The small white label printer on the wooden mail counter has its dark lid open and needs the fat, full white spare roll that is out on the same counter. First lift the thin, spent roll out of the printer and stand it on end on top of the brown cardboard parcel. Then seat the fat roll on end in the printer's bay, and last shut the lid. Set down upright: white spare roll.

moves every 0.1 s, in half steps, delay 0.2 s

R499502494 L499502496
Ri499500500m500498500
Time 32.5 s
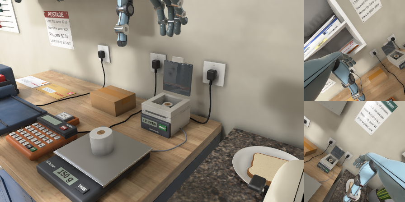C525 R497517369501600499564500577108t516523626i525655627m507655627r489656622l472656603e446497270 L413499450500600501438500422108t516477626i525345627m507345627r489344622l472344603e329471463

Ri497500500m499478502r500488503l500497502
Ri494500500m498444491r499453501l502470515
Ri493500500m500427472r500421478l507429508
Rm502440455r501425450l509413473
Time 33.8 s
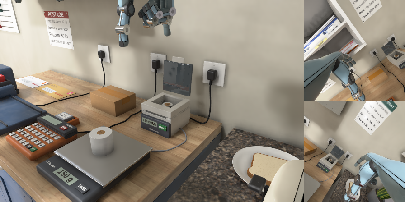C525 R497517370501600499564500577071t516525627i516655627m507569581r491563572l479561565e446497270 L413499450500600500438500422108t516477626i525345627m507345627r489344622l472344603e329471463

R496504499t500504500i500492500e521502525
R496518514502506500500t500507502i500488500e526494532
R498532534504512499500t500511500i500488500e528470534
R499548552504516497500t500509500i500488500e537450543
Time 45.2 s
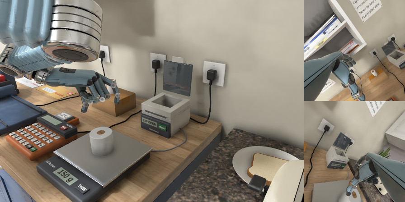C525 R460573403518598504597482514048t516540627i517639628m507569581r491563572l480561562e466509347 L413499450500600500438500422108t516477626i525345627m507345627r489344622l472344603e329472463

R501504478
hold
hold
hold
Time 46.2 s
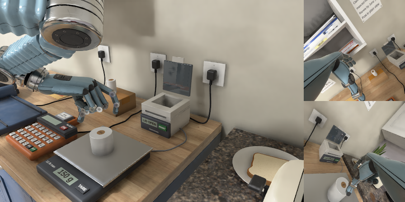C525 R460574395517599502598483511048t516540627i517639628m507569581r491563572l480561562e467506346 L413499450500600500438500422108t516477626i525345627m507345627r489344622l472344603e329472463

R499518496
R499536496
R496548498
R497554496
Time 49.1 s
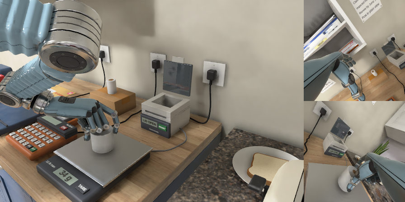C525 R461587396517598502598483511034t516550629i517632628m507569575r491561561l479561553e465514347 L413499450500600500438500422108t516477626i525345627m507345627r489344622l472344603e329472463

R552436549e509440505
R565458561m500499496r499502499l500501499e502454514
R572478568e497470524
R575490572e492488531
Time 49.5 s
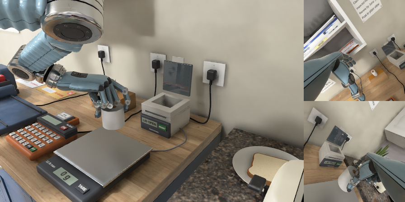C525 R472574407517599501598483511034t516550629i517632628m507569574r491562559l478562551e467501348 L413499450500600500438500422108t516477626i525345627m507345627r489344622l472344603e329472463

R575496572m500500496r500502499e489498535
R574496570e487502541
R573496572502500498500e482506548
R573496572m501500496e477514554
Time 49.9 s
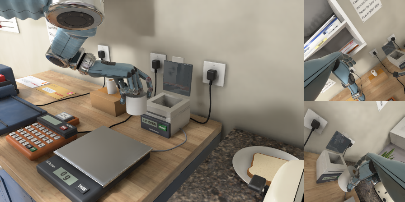C525 R489572424517599501598483511034t516550629i517632628m507569570r490564558l478563551e466499353 L413499450500600500438500422108t516477626i525345627m507345627r489344622l472344603e329472463

R574496570e472520559
R568496565e466522564
R554494551
R536496533
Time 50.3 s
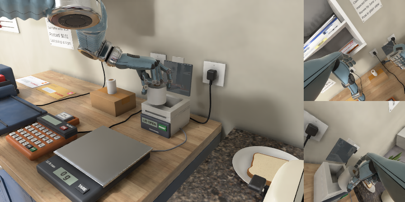C525 R505571440516599501598484510035t516550629i517632628m507570567r491565558l478563551e461500363 L413499450500600500438500422108t516477626i525345627m507345627r489344622l472344603e329472463

R517502512
hold
hold
R499500492
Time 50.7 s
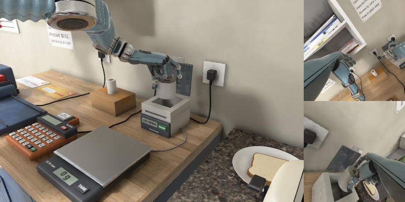C525 R510571445517599501598483510035t516550629i517632628m507570567r491565558l478563551e459502367 L413499450500600500438500422108t516477626i525345627m507345627r489344622l472344603e329471463

hold
hold
R500510500
R503520504
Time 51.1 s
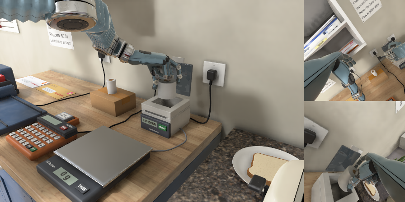C525 R510571445517598502598483510035t516550629i517632628m507570567r491565558l478563551e459502367 L413499450500600500438500422108t516477626i525345627m507345627r489344622l472344603e329471463

R504530501
R502538496
R503546492
R501546494
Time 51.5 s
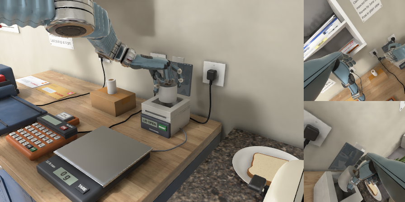C525 R512577447517599502598483510035t516550629i517632628m507570567r491565558l478563551e457506369 L413499450500600500438500422108t516477626i525345627m507345627r489344622l472344603e329471463

R497544492
R495538493
R493534491
R493528491
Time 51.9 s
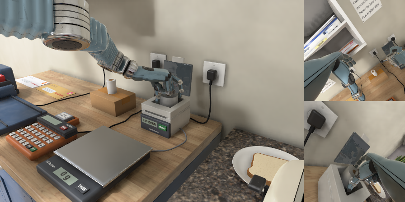C525 R512587447517598502598483510035t516550629i517632628m507570567r491565558l478563551e453514372 L413499450500600500438500422108t516477626i525345627m507345627r489344622l472344603e329471463

R491526491
R493520491
R493514493
R495508491t500511500i501481500m500499499
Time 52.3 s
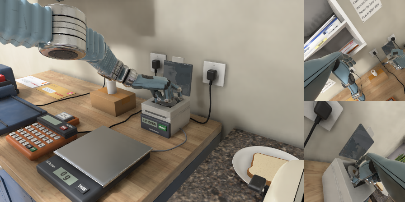C525 R511593447517598502598483511035t516550629i517632628m507570567r491565558l478563551e451518373 L413499450500600500438500422108t516477626i525345627m507345627r489344622l472344603e329471463

R495504491t500504500i500493501
Rt500499500i500501500m500500499
Rt500498500i500502500m501500500
R497502492m500501500
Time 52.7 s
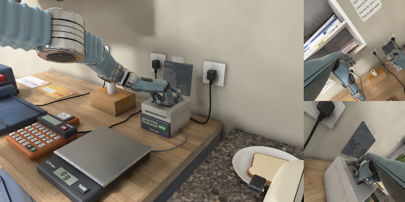C525 R511595447518598502598482510036t516549629i516634628m507570567r491565558l478563551e450519373 L413499450500600500438500422108t516477626i525345627m507345627r489344622l472344603e329471463

Rm500500501
Rm499500500
R497498492i500499500m500499500
R499484492e485498522
R503466492m501500500
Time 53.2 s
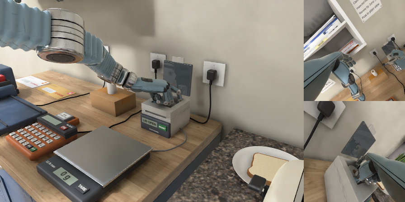C525 R511595447518598502598482511038t517548629i516635628m507570567r491565558l478563551e450519373 L413499450500600500438500422108t516477626i525345627m507345627r489344622l472344603e329471463

R503444492
R497430494500498502500t499499500i500499500m500500502r501499502l500499502
R495418495500490498500t500498499m500498505l501498506
R492408497501482494500t500497499m500500505r500499508l500499504e523444481
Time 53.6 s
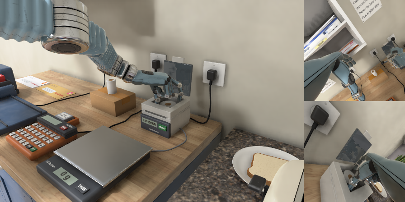C525 R512584447518598502598482511038t517547629i516634628m508570568r491565558l478563551e455511371 L413499450500600500438500422108t516477626i525345627m507345627r489344622l472344603e329472463

R490404497501474492500i500501500m500500509r500499506l501499507e525440475
R488404498501470492500m500500506r499500504l501501504e522442467
R488408498503468492500t499499500m500501504r499498505l501500502
R494410503503468492500m500501503l501500502
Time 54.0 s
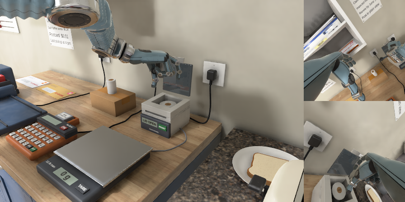C525 R510564447523597507593476528041t517544628i516634628m507569576r491563565l478561559e463496360 L413499450500600500438500422108t516477626i525345627m507345627r489344622l472344603e329472463

R510434519503472494500r500499504l501500502
R525458538502480496500r500501502
R531484542502490498500m500500502r500501502l501500502
R526502534m500499502r500501502e479522558
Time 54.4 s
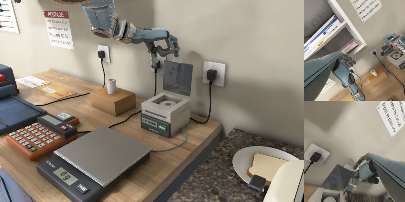C525 R512549453525596513584471545043t516543628i516634628m507571578r491562570l479561561e465489354 L413499450500600500438500422108t516477626i525345627m507345627r489344622l472344603e329471463

R512506514e482520548
Re486514528
Rm500499502
hold
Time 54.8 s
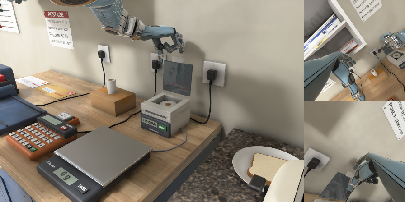C525 R516548458525596514584471547043t516543628i516634628m507570579r491563572l479561562e464489358 L413499451500600500438500422108t516477626i525345627m507345627r489344622l472344603e329471463

R499508496
hold
R499510496
R500526498
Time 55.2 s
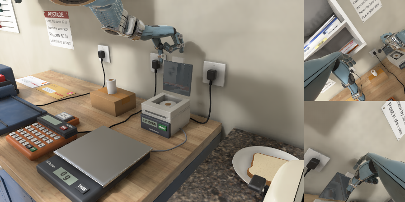C525 R516549458525596514584471546043t516543628i516634628m507570581r491563572l479561562e464490358 L413499450500600500438500422108t516477626i525345627m507345627r489344622l472344603e329471463

R497536494
R488532480
R475520462
R461508445
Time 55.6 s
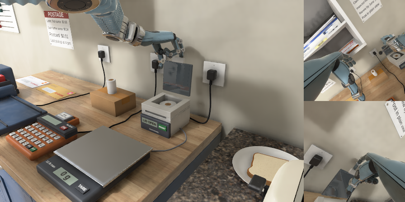C525 R515555457525596514584471547043t516543628i516634628m507570581r491563572l479561562e464493359 L413499451500600500438500422108t516477626i525345627m507345627r489344622l472344603e329471463

R454508436i500499500
R452516435
R453528440e506510483
R457538442e504514488
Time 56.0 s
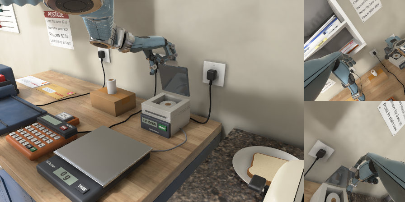C525 R506557446526595515583470546043t516543628i517635628m507570581r491563572l479561562e467493348 L413499450500600500437500422108t516477626i525345627m507345627r489344622l472344603e329471463

R462548447e501526496
R466554453e498532502
R469566458e495544509
R476570467e492548515
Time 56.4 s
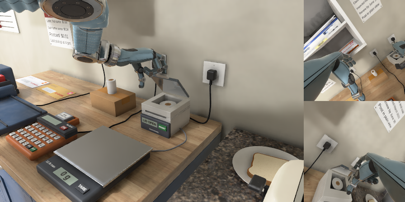C525 R497566435526596515583470546042t516543628i517634628m507570581r491563572l479561562e468496343 L413499450500600500438500422108t516477626i525345627m507345627r489344622l472344603e329472463

R483568474e492546517
R488554482e492540519
R493542489e491532521
R497534492
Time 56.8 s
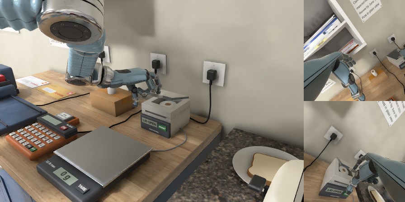C525 R493580430526596515584471546042t516543628i517634628m507570581r491563572l479561562e468505343 L413499450500600500438500422108t516477626i525345627m507345627r489344622l472344603e329472463

R497528494
R499524496
R499516496
hold
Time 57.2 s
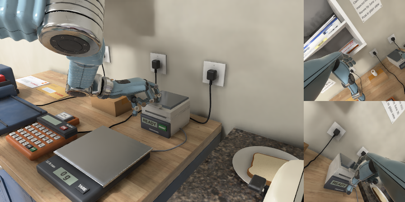C525 R493586430526596515584470546043t516543628i516634627m507570581r491563572l479561562e467509344 L413499450500600500438500422108t516477626i525345627m507345627r489344622l472344603e329472463

hold
R501508496
hold
R497500492t500490499i500513500
R492486485t500488501i500515501
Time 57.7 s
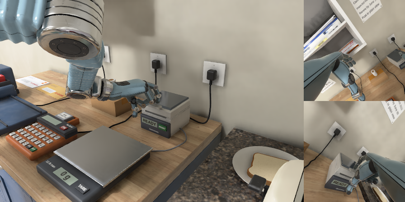C525 R493586430526595515583470546043t516543628i516635627m507570581r491563572l479561562e466509344 L413499450500600500438500422108t516477626i525345627m507345627r489344622l472344603e329472463

R487464476500500500500t500491499i500513500
R478444469t500494499i500502500e507464491
R474434464t500496498e508458487
R472434464e506462483
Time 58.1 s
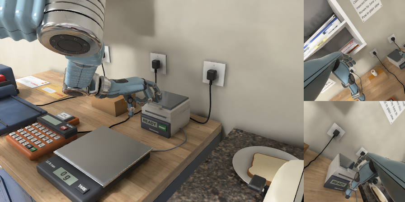C525 R491581426526595515583470546061t516532628i516650628m507569581r491563572l479561562e468504340 L413499450500600500438500422108t516477626i525345627m507345627r489344622l472344603e329472463

R478444469i500499500e504470486
R485458476500500498500e503474494
R490476483t500501499
hold
